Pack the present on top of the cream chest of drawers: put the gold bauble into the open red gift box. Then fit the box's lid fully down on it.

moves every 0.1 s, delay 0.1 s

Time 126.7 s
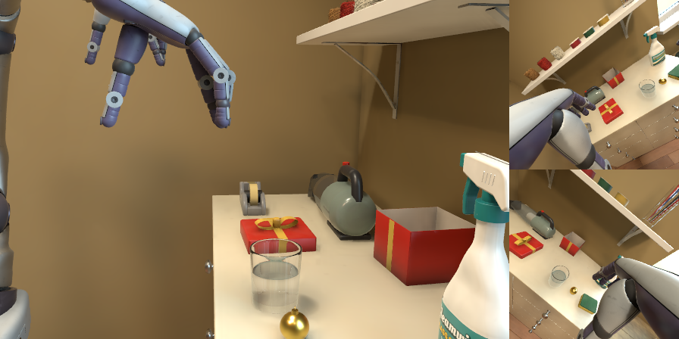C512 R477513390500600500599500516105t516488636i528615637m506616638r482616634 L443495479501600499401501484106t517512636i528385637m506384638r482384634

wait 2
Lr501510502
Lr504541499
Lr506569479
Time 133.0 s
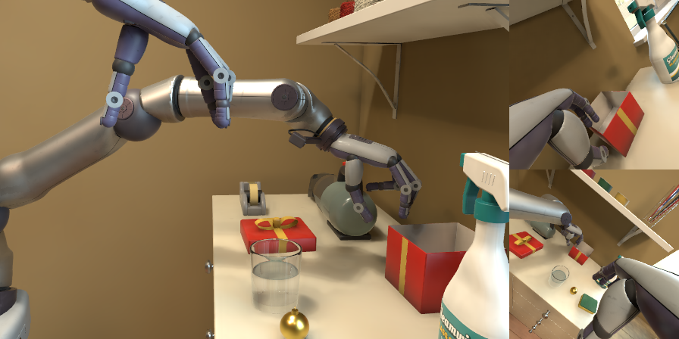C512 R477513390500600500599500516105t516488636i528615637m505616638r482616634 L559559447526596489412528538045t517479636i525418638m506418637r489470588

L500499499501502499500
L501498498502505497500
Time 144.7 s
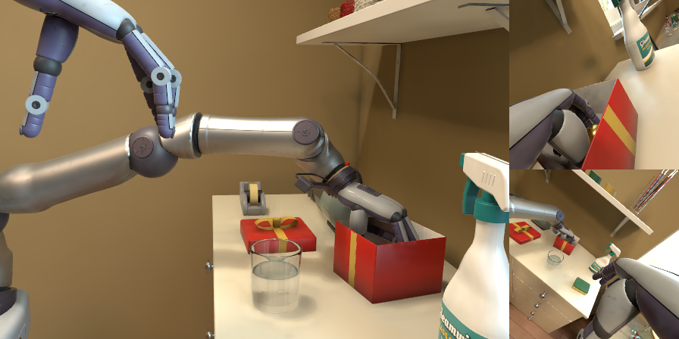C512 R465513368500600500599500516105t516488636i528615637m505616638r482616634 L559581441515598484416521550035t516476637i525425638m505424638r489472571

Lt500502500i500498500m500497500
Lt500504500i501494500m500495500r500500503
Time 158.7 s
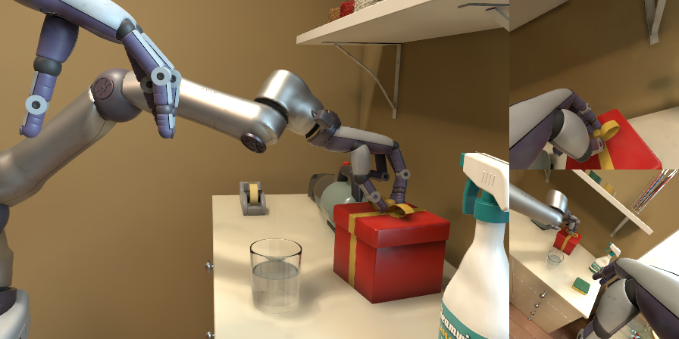C512 R465513368500600500599500516105t516488636i528615637m505616638r482616634 L560553442533592481409526469013t516465637i524435638m506437638r489472570

L500506500
L500506500
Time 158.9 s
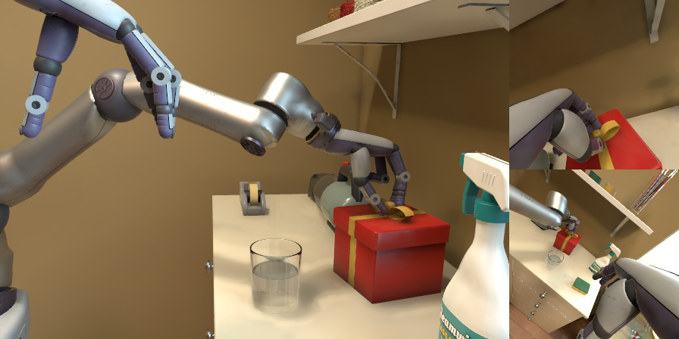C512 R465513368500600500599500516105t516488636i528615637m506616638r482616634 L560554442533592481409526469013t516465637i524435638m506437638r489472570

L500505500
L500505500
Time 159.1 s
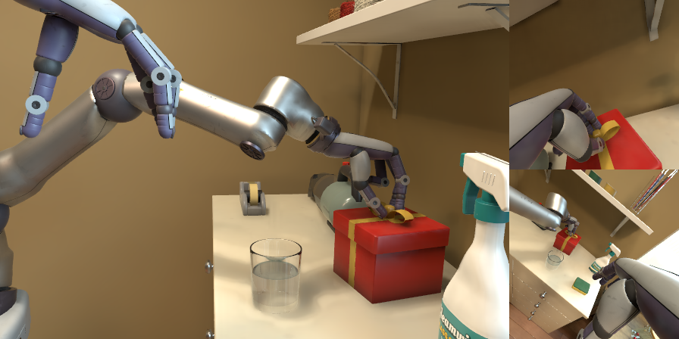C512 R465513368500600500599500516105t516488636i528615637m506616638r482616634 L560555442533592481409526468013t516465637i524435638m506437638r489472570

L500506500
L499506500
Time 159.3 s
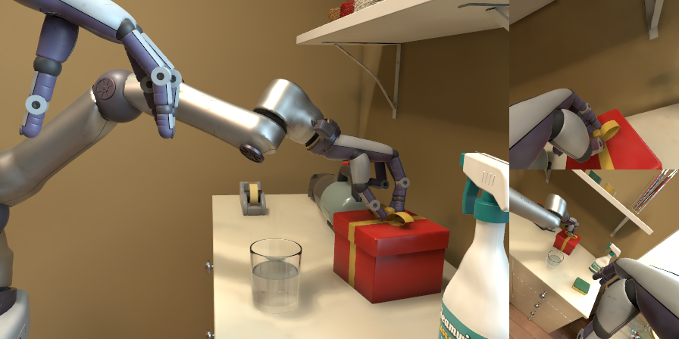C512 R465513368500600500599500516105t516488636i528615637m505616638r482616634 L560556442533592481409526468013t516465637i524435638m506437638r489472570

L500505500
L500505501
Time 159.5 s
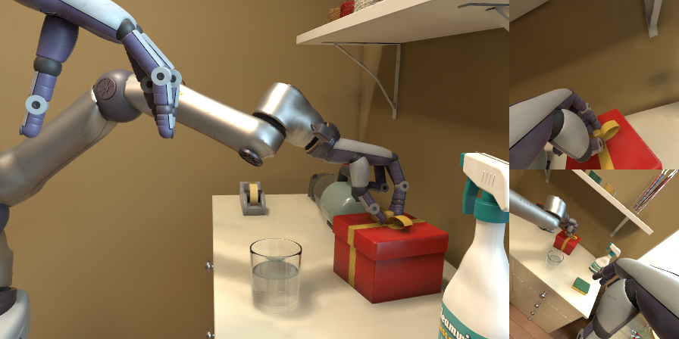C512 R465513368500600500599500516105t516488636i528615637m505616638r482616634 L559558442533592481409526469013t516465637i524435638m505437638r489472570

L500505500
hold
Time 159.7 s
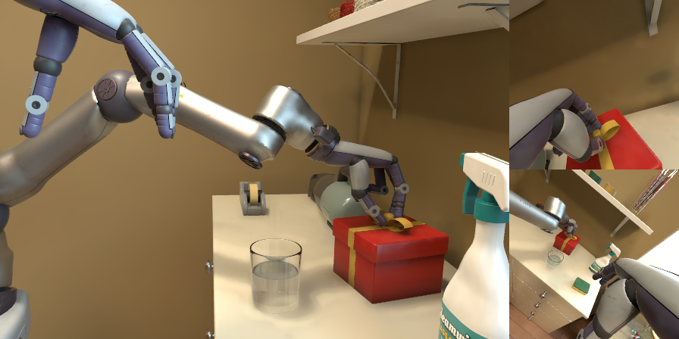C512 R465513368500600500599500516105t516488636i528615637m505616638r482616634 L560559442533592481409526469012t516465637i524435638m506437638r489472570

L500502500t500489497i500505498m500507497
Lt500488496i500506498
Lt500486496i500507498m500508496
L500502500t500491497i500504498m500506497
Lt500498500i500501500m500501500
L500501500t500501500i500499500m500499500
L500500500t500502500i500498500m500498500
